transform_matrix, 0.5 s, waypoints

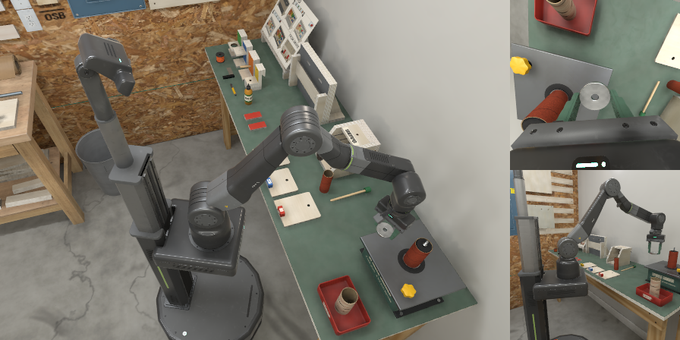R 653 25 228, 0 0 -100, -70 71 0, 55. Base. Camera 288 -621 1288, -7 61 -79, 99 13 2
matrix: -0.710 -0.704 0.001 0.653 -0.704 0.710 0.001 0.025 -0.001 0.000 -1.000 0.228; gripper: 0.055
base: 0.000 0.000 0.000

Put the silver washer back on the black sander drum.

matrix: -0.439 -0.899 0.001 0.699 -0.899 0.439 0.002 0.006 -0.002 0.000 -1.000 0.289; gripper: 0.050
